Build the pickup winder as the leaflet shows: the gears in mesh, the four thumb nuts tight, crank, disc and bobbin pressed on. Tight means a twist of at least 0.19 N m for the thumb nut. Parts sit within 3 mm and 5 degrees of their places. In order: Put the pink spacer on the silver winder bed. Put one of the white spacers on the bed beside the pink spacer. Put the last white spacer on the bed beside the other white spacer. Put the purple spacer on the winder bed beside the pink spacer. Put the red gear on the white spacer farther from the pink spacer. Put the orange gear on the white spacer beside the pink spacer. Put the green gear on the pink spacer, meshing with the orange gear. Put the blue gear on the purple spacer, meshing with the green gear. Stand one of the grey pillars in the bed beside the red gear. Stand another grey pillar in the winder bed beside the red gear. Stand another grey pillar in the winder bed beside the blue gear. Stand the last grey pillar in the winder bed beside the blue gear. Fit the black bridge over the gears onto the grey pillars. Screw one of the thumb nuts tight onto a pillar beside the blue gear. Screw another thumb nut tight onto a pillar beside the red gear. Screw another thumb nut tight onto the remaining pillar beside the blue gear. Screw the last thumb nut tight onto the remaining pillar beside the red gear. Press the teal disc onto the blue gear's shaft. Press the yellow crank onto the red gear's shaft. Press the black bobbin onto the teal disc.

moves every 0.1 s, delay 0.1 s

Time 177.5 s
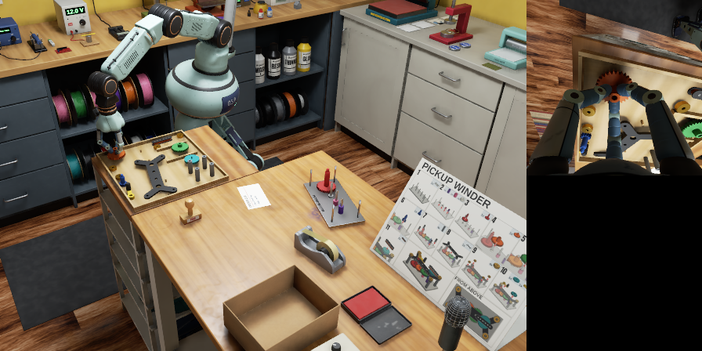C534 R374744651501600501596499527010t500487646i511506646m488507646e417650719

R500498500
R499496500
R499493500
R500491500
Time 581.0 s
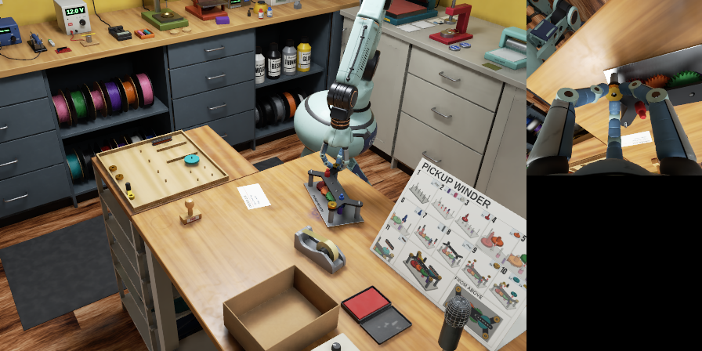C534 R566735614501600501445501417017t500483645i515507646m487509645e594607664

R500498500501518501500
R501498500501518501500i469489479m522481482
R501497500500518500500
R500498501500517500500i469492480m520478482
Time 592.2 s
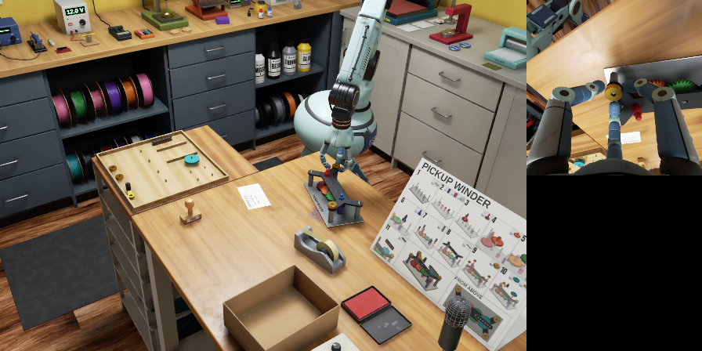C534 R566735613498600501460500408033t500476647i521512646m479513647e594607664

hold
hold
Rt500511500i490495500m510494500
Rt500507498i493496497m507495497
Rt500504500i497499500m503498500
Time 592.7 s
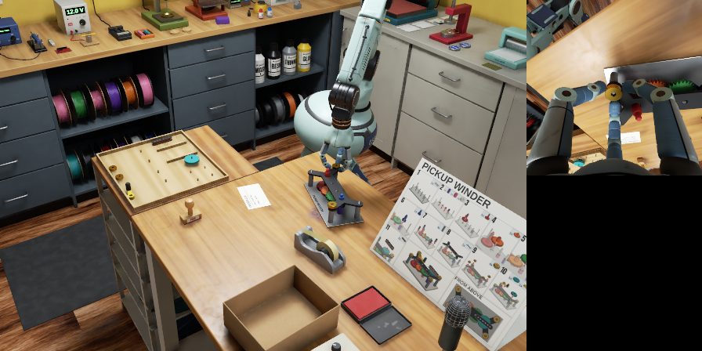C534 R566735613498600501459500409024t500480647i518510647m483510647e594607664

R500500500t500506498i495497498m505497498
Rt500516493i483490491m517490491
Rt500524487i473484482m527484482
Rt500527484i470482478m530482477
Rt500526485i471482479m530483478
Ri472482479
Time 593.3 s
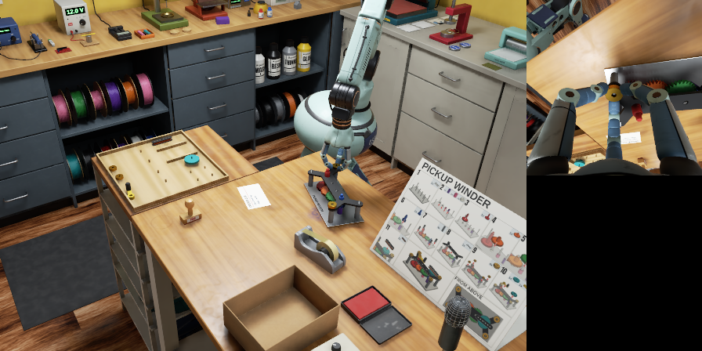C534 R566735614498600501459500409019t500482646i514509646m485508646e594607664

Rm530484478
hold
R500499500500505500500
R500499500499513500500
R500499500499519500500
R500499500500521500500
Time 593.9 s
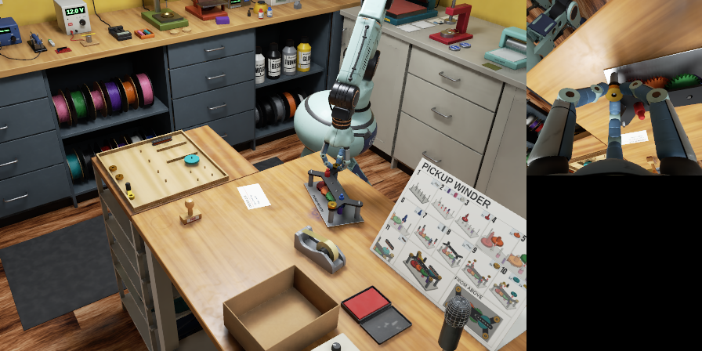C534 R566735614499600500448500415019t500482646i516508646m486510646e594607664

R501499500500522500500
R501499499500522500500i469486478m526480479
R501499499499522500500i468488478m524478479
R501499499499522501500
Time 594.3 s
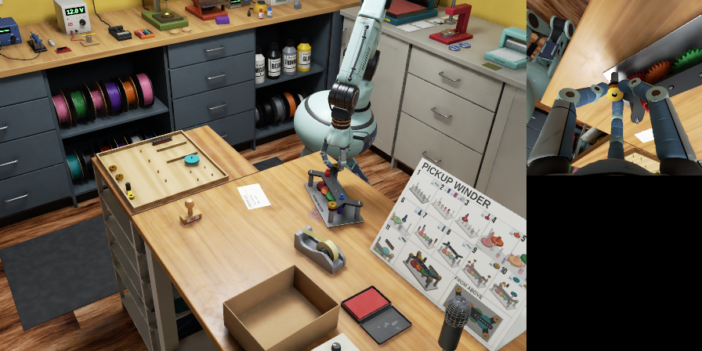C534 R566735614499600501423500436019t500483646i518504646m490513645e594607664

R500499499500517501500i467491479m522474479
R500499500i468494481m522472479
hold
Ri468496481m520470479
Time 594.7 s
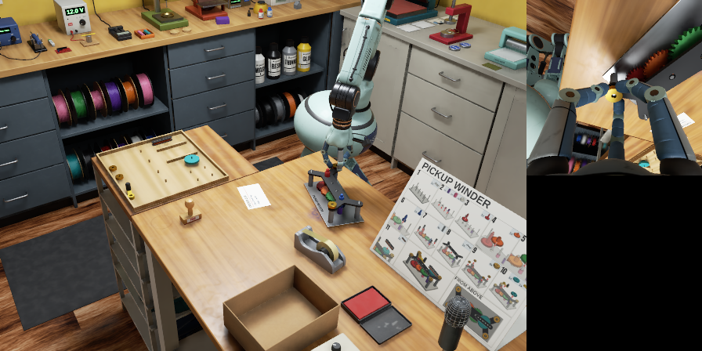C534 R566735613498600501412499452018t500483646i516502645m490515645e594607664

Ri467497481m520469478
hold
Ri467498481m520468478
Rt501525485i467499481m519467477
hold
Rt501525485i467500481m519466477
hold
Rt501525485i467501481m519465476
hold
Rt501525486i467502482m519464476
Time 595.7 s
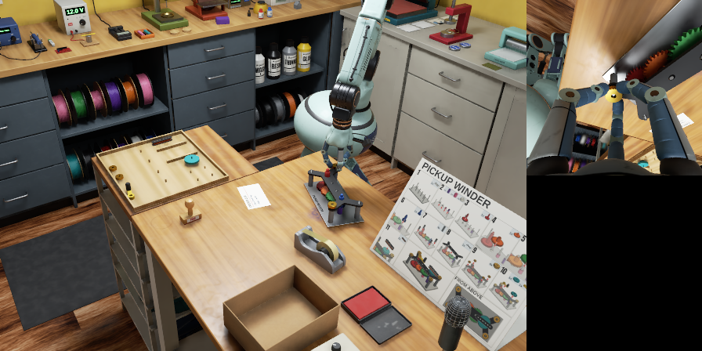C534 R566735613498600501413499451018t500483646i515503645m488514646e595607664

Rt501515493i480498490m513478488
Rt500501499i498500499m502498499
Rt500498500i502500500m499501500
Rt500496500i503502500m497502500
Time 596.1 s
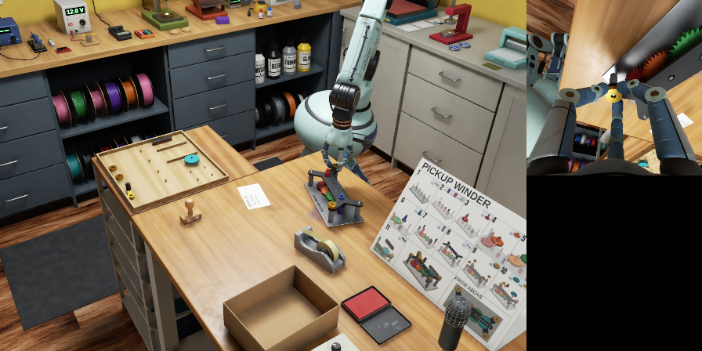C534 R566735613498600501413499451021t500481646i517503645m488515646e595607664

Rt500495500i504505500m494501500
Rt500495500i504507500m493499500
Rt500497500i503508501m494497500
Ri501505501
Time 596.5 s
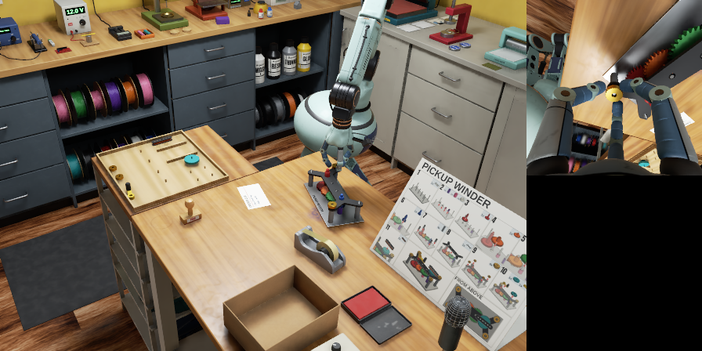C534 R566735614498600501412499452030t500477646i520507645m483516646e594607664

hold
hold
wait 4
R500500500500497500500
R500500500500493500500
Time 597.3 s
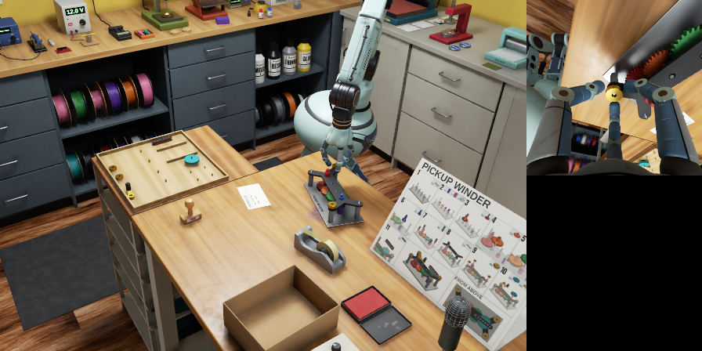C534 R566735614498600501412499452033t500475646i522512646m479513646e595607664

R500500500500487500500
R500500500500483500500
R500500500500481500500m500499500
R500500499500481500500
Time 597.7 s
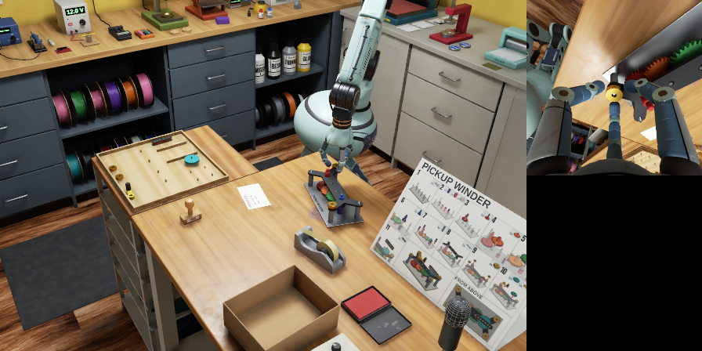C534 R566735614498600501422499437033t500475646i522512646m479513646e595607664

R500500499500481500500
R500500500500481500500
R500500500500481500500
R500500500500481500500
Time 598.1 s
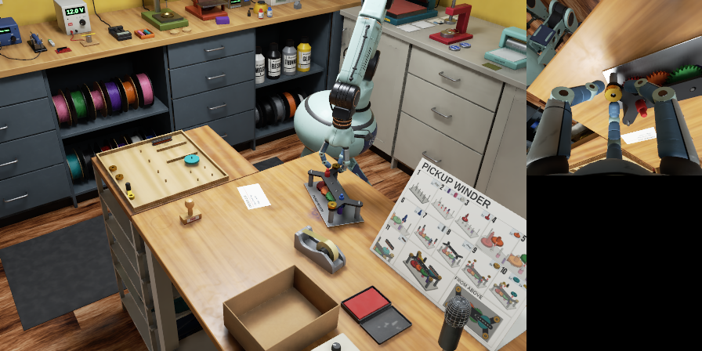C534 R566735613498600500443499418033t500475646i522512646m479512646e595607664

R500500500500481500500
R500500500500482500500
R500500500500489500500
hold
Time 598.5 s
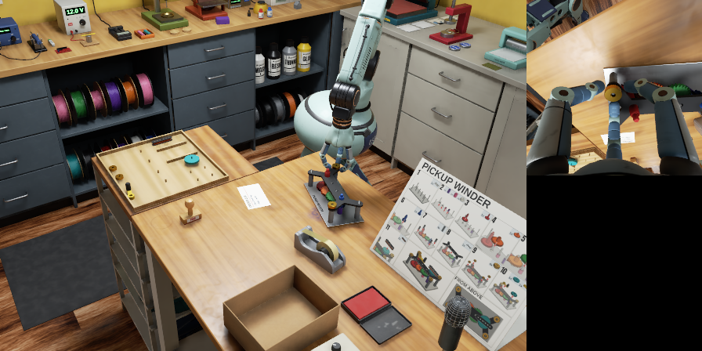C534 R566735613498600499469499405033t500475646i522512646m479512646e595607664

hold
Rt500506500i495497500m504498500
Rt500512500i490494500m509495500
Rt500504500i497498500m503498500
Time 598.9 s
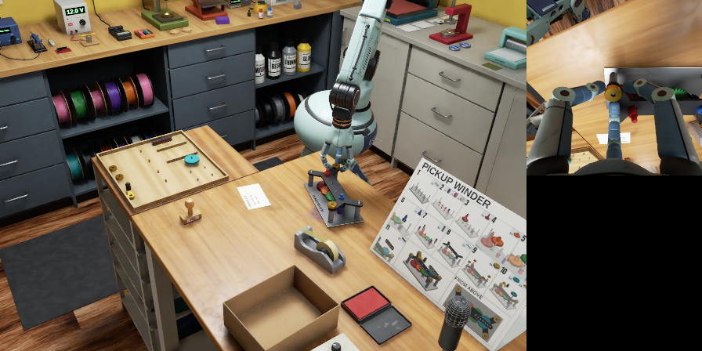C534 R566735613498600499472499404025t500480647i518510647m482510646e595607664

Rt500505497i493496496m507496496
Rt500514491i483491488m518489488
Rt500523486i474485480m527484480
Rt500518491i481489488m520487487
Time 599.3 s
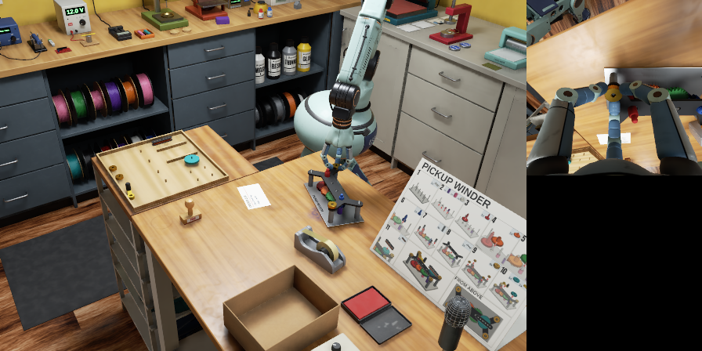C534 R566735613498600500472499404020t500481646i515508645m484509645e595607664

Rt500516492i482491490
Rt500515493i484492491m517488489
hold
Rt500516492i482491489m519487488
R500499500500502500500t500515492i483492490m517488489
R500499500500512500500
R500499500499523500500m517487489
R500499500499528500500
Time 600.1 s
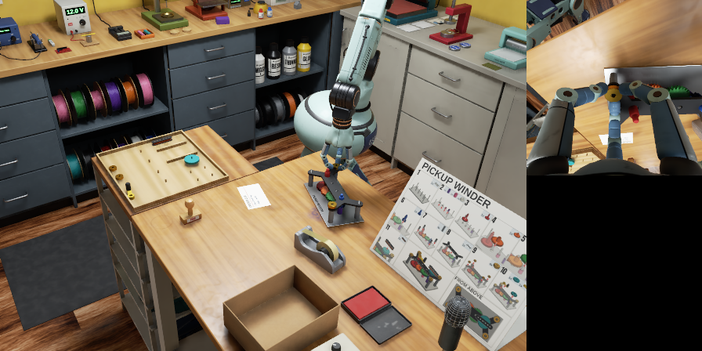C534 R566735613498600500465499406020t500481645i515507645m485510645e595607664

R500499500499529499500i482494491m516485489
R500499500499529499500t500517491i479493488m517481486
R500499500499530500500t500519490i476493486m519478484
R500499500499530500500t500522488i473492483m521476481
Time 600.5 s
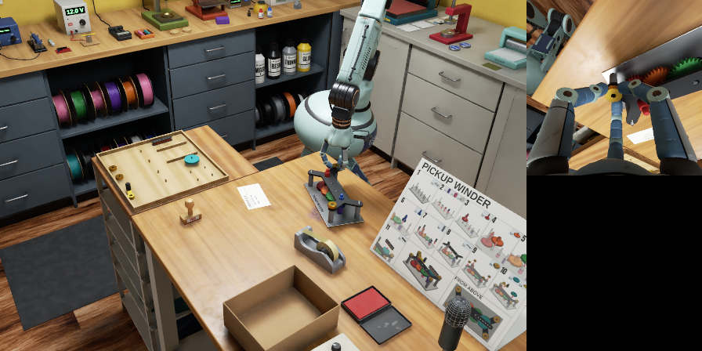C534 R566735613499600499425498434019t500482645i516504644m487513645e595607664

R500499501500527500500i473495484
R500499502500517500500i474497485m520474481
Ri473500486m518471481
hold
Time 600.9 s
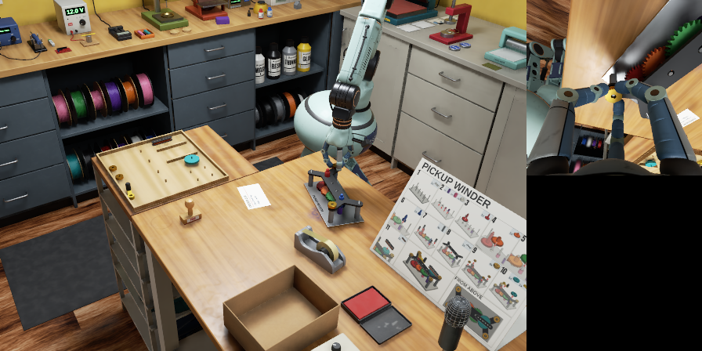C534 R566735613498600499408498460018t500483645i515501643m489515644e595607664

Ri473502486m517469480
hold
Rt501521488i472503486m516468480
Ri472504486m516467480
Rt501521487i472505486m515466479
hold
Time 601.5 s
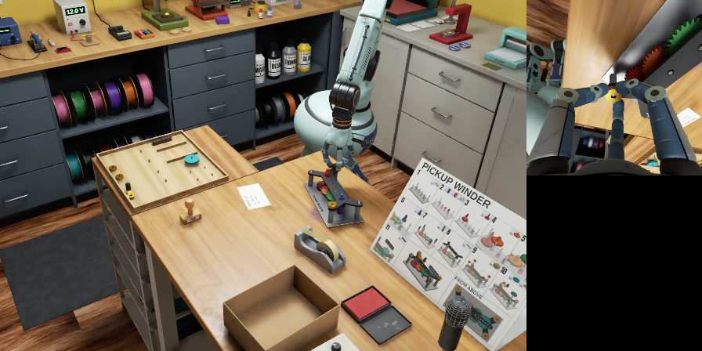C534 R566735613498600499409498460018t500483645i515502644m489515644e595607664

Rt501521487i472506486m515465479
hold
hold
Rt501521487i473505486
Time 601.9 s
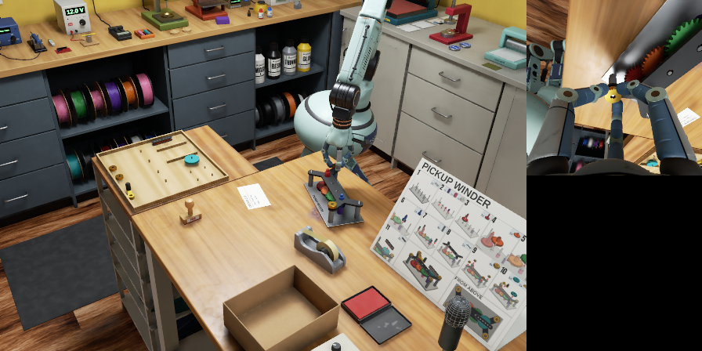C534 R566735613498600499409498459018t500482645i514504644m486513645e595607664

Rt501517490i477503489m519474481
Rt500507497i492499497m508490495
Rt500499500i501500500m500501500
R500499502t500497500i502501500m497501500
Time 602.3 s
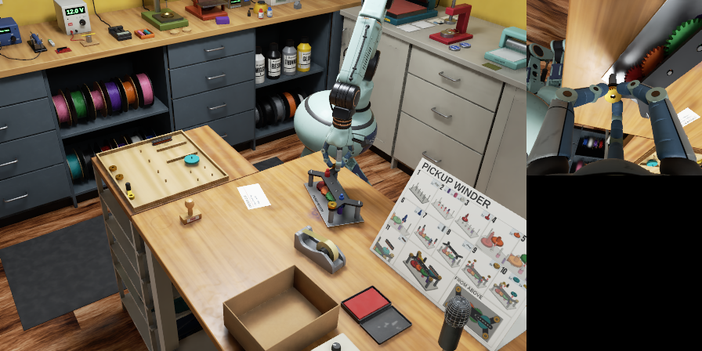C534 R566735613498600499409498460020t500481645i516504644m487515645e595607664

hold
Rm498499500
Rt500501500
Rt500501500
Ri498501499
hold
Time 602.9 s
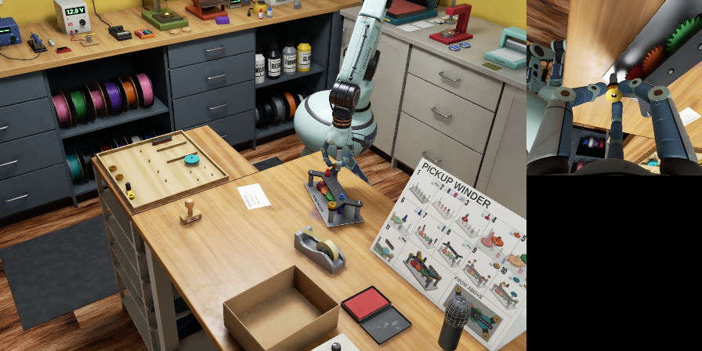C534 R566735613498600499408498460024t500480645i517506644m484515645e595607665

hold
Ri497501499
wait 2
Rt500491501i507508501m492503501
Rt500490501i510511501m490502501
Rt500491501i511512501m491501501
Rt500495501i506505502m494500501
hold
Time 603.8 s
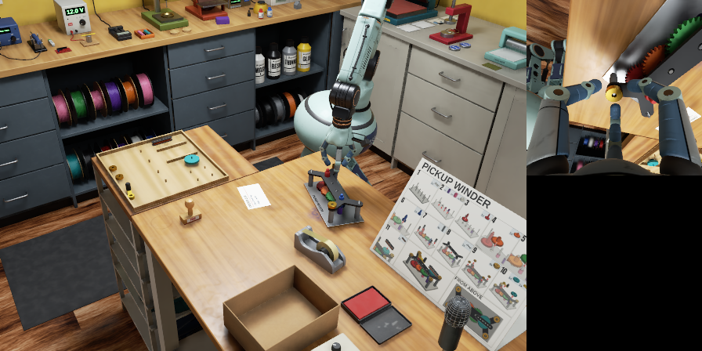C534 R566735614498600499408498460045t500470646i526517645m475516646e595607665

Ri500499501
Rm499500500
Ri500499500
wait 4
R500492500t500498500i501501500m498501500
R500483500t500496500i503502500m497501500
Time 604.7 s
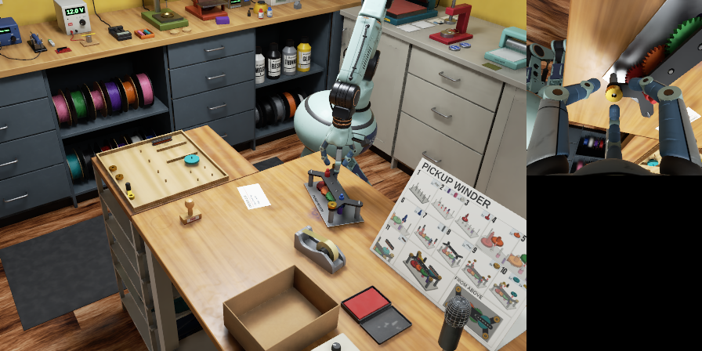C534 R566734613498600499408498460048t500468646i528516647m472516647e595606665

R500479500m497501500
R500481500i502501500
R500489500
hold
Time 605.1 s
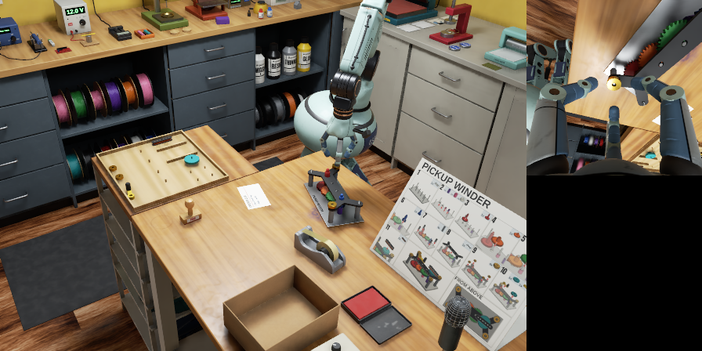C534 R566726614498600499408498460054t500465646i531518647m469517647e596603670

hold
hold
R499498498500498500500
R497496495500495500500t500501500i499499500m502499500
R494494493500490499500t500504499i494496498m506497498
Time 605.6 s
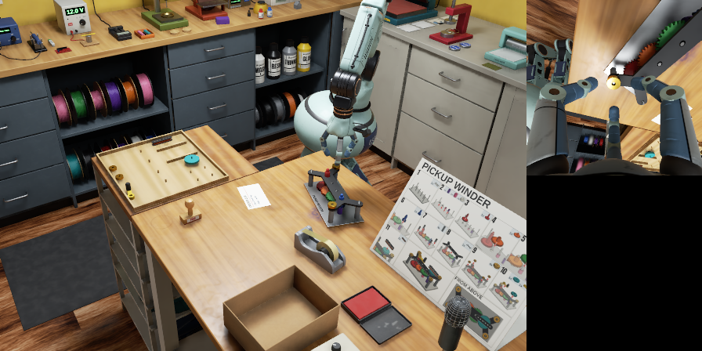C534 R566725613498600499409498458055t500465646i531518647m469517647e596603670

R493493491500487499500t500500501i499500500m501500500
R492491489500487500500t500500501i500500501
R492491489500486500500t500500501i501500501m499500501
R493491489500486500500i501500500
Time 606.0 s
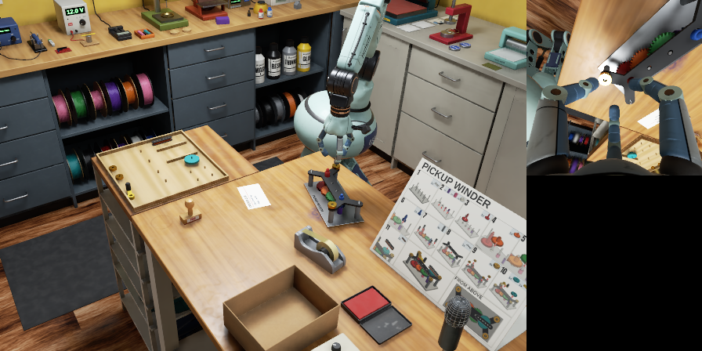C534 R563723609499600499417498444051t500466647i528517646m472517646e595604669

R493492488500486500500t500502500i498499500
R492495487500485500500t500505498i494497498m505497498
R490498486500483500500t500503500i497498500m503499500
R490500486500483500500t500504499i496498499m504498499
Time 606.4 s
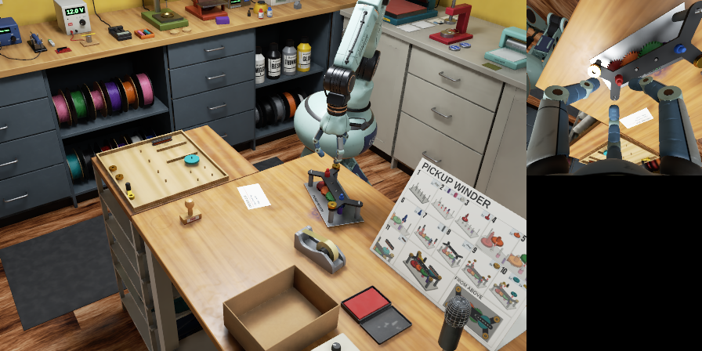C534 R560719603500600499434499425044t500470646i526515646m474515646e592606666

R490500485500483500500t500502501i499499501m502499501
R491500485500483500500t500503499i497498499m503498499
R491500485500483500500t500502500i498499500m502499500
R491500485499483500500t500503499i497498499m503498499
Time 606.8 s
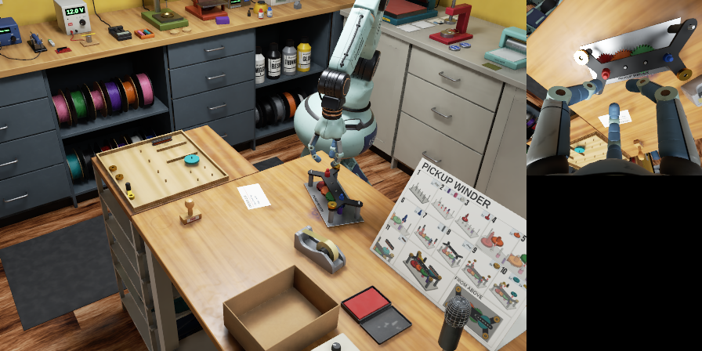C534 R556719598500600499453499412039t500472646i524514646m476514646e590608662

R491500486499483500500t500503501i498499501m502499501
R491500486500482500500t500502500i498499500m502499500
R491500485500482500500t500503501i498499501m502499501
R490500485500483500500t500503499i497498499m503498499
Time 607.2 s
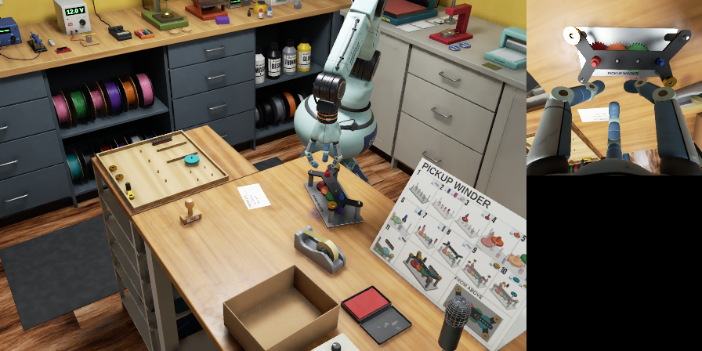C534 R552719591501600499481499402033t500476646i521512646m479512646e586613657

R490500485500483500500t500503500i497499500m503498500
R490500485499483500500t500503499i497498499m503498499
R490500485499483500500t500503501i498499501m502499501
R491500485500483500500t500502499i497499499m502499499
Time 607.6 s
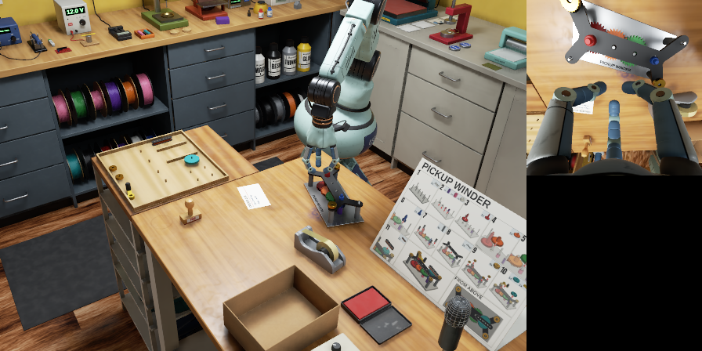C534 R547719584501600499507499400025t500479646i518510646m482510646e583617652

R491501484500483501500t500503501i498499501m502499501
R491501484499483501500t500502499i497498499m503498499
R491500485500483500500t500503501i498498501m502499501
R490500485500483500500t500502499i497498499m503499499
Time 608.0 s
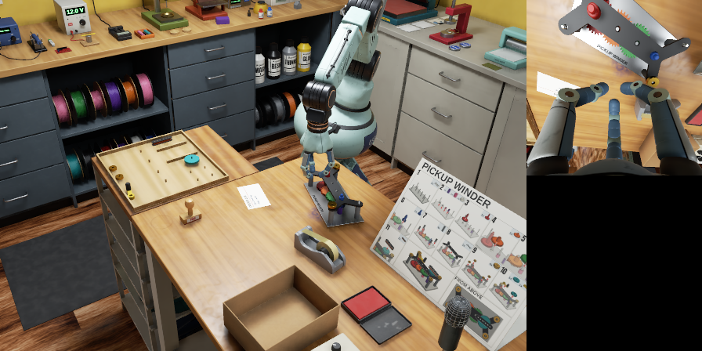C534 R544719578501600499529499404020t500482646i516509646m484509646e580621649

R490501485500482500500t500505498i494496497m506497497
R491501485500482500500t500501500i499500500m501499500
R491500485499483500500t500503500i496498499m503498499
R491499485499483500500t500502501i499500502m500500502
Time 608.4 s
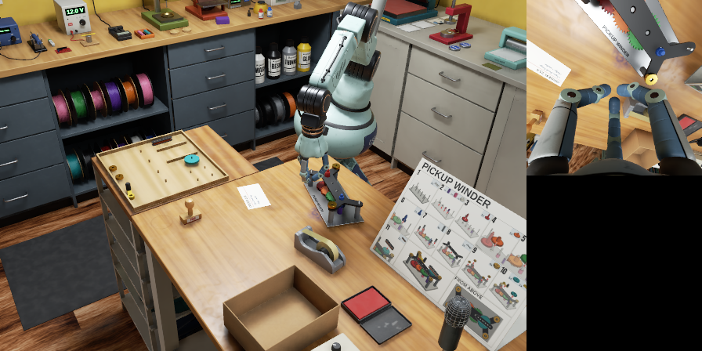C534 R540719571501600500554499416011t500486645i511506645m488507644e576627644

R491499485500483500500t500503501m502499502
R490500485500483500500t500502501i499499502
R490500485500483500500t500501499i499499499m501499499
R491500485499482500500t500505498i493496497m506496497
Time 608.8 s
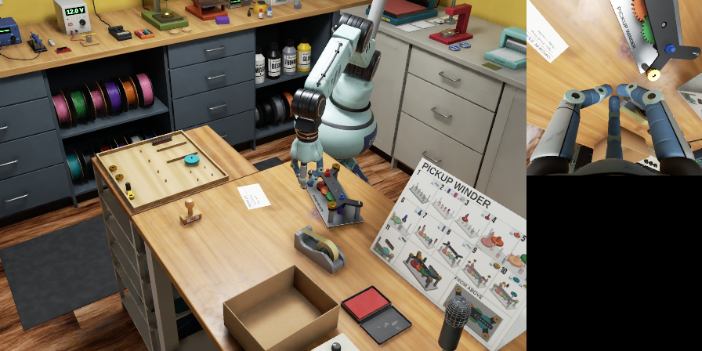C534 R535719564502600500576499434008t500489647i510506647m489506647e572637639

R492500485499483500500t500504500i495497500m505497500
R493501488500487500500i497499501m503499501
R495501492500491500500t500503501i497499501m503499501
Rt500502500i499499499m502499499
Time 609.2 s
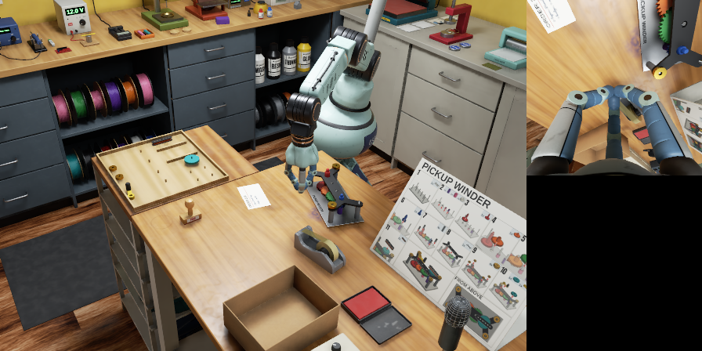C534 R532719559502600500587499451001t500491647i507504647m492504647e569643636

Rt500504498i494496497m506496497
Rt500508496i489493494m511494494
Rt500510494i487492492m513493492
Rt500509495
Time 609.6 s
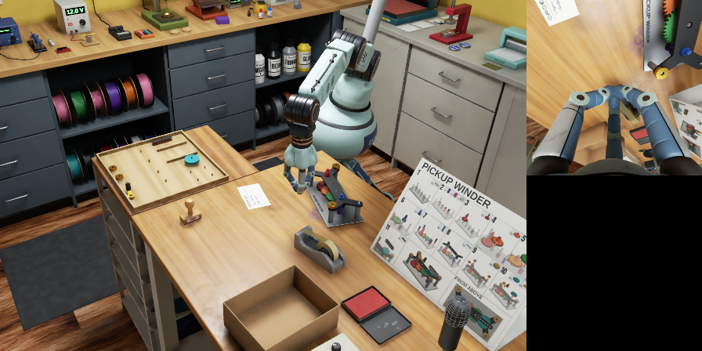C534 R532719558502600500589498455000t500493647i506503647m494503647e568644635

Rt500509495 B497503500
Rm512493493 B492508500
B486514500
R499499502 B480520500
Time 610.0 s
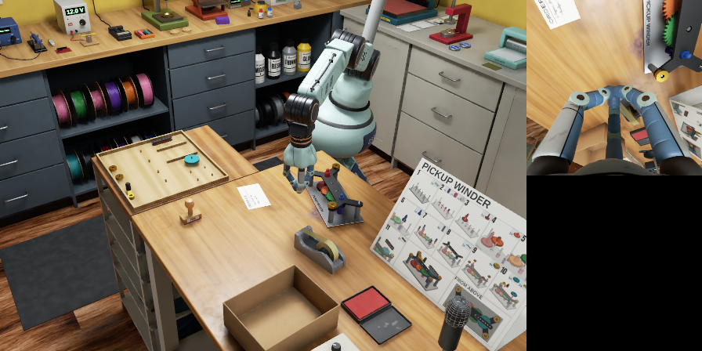C534 R531719560502600500589499455000t500493646i506503647m494503647e568644637

B475525500
B472529500
B469532500
B466535501
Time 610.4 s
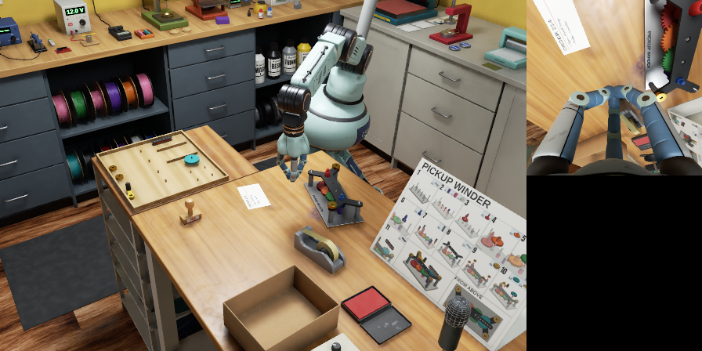C534 R526719578502600500589499455000t500493646i506503647m494503647e562644656

B465536501
B465536500
B465535500
B467533500
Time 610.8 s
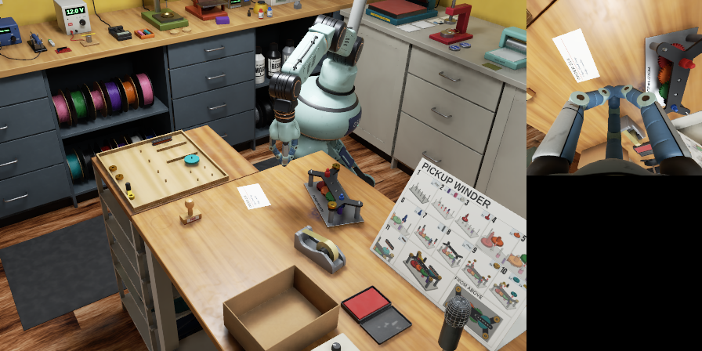C534 R521719597502600500589498455000t500493646i506503647m494503647e558644672

B470531500
B473528500
B478523500
B482518500
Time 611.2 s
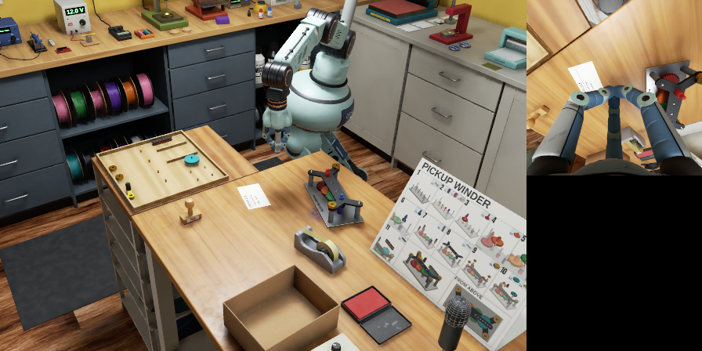C534 R516719615502600500589498455000t500493646i506503647m494503647e553644690

B488512500
B494506500
B497501500
B493498500
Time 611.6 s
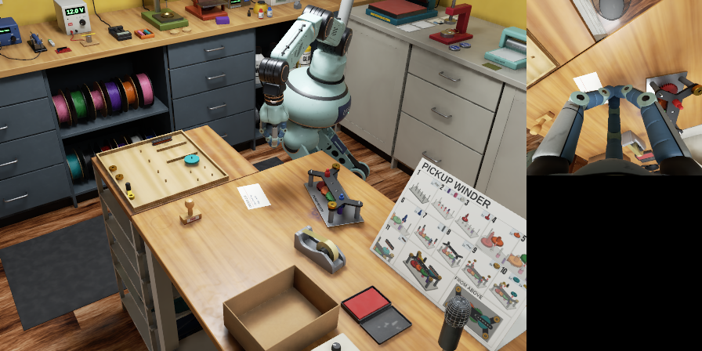C534 R514719621502600500589498455000t500493646i506503647m494503647e551644698

B485497500
B475495500
B467494500
B460492500
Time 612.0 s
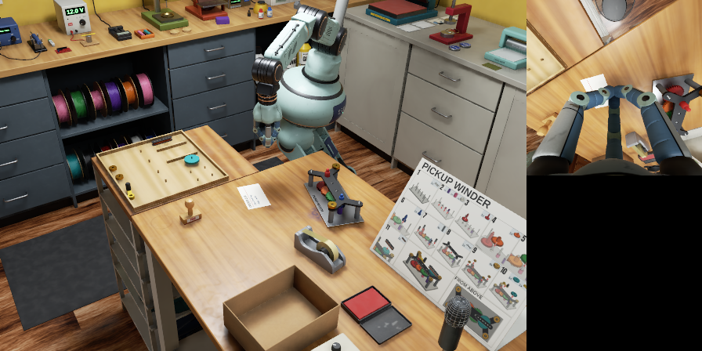C534 R505719623502600500589499455000t500493646i506503647m494503647e541644701

B454491500
B448489500
B443488500
B439488500
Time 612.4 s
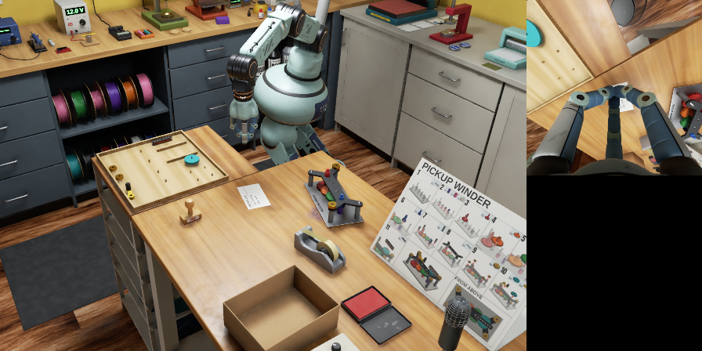C534 R487719629502600500589499455000t500493646i506503647m494503647e526644705

B435487500
B432486500
B431486500
B431486500
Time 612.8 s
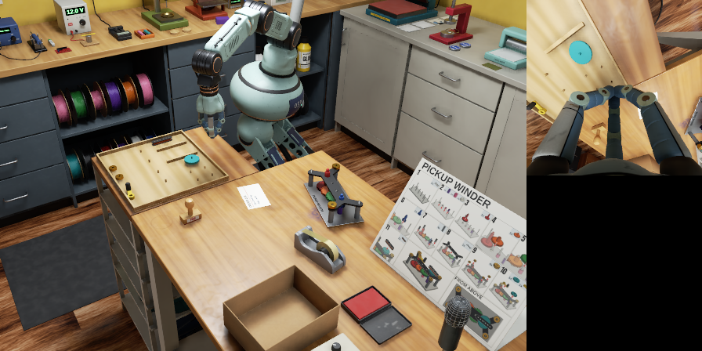C534 R459719637502600500589498455000t500493646i506503647m494503647e499644714

B432486500
B432486500
B434487500
B438488500
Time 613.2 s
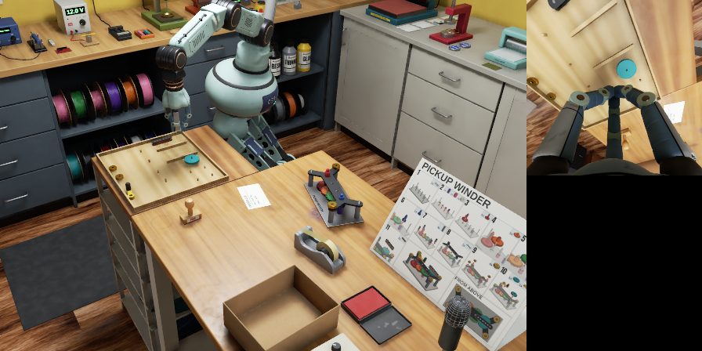C534 R430719646502600500589498455000t500493646i506503647m494503647e470644723

B443488500
B448489500
B454490500
B460492500
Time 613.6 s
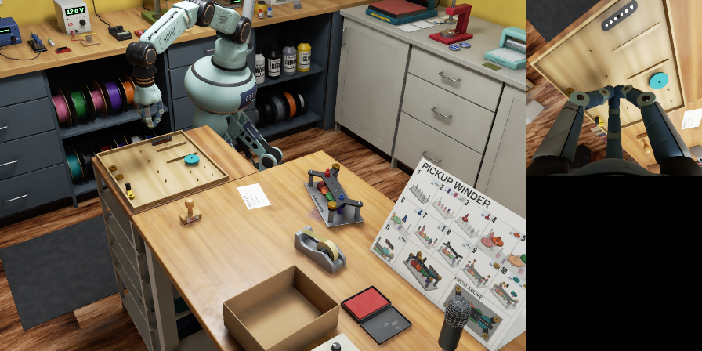C534 R406719654502600500589498455000t500493646i506503647m494503647e445644731

B467494500
B475495500
B483496500
B492498500
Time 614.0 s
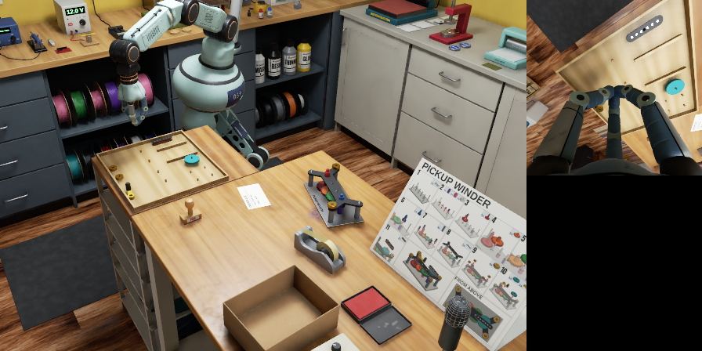C534 R393719658502600500589498455000t500493646i506503647m494503647e431644735

B498498500
B500492500
B499484500
B498477499
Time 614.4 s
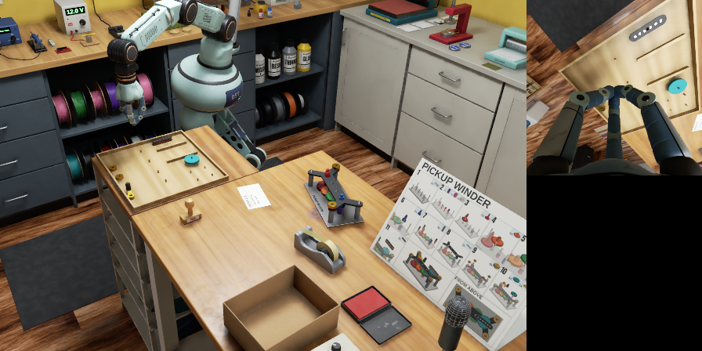C534 R392719657502600500589498455000t500493646i506503647m494503647e428644734

B497472499
B497469500
B497468500
B498470499
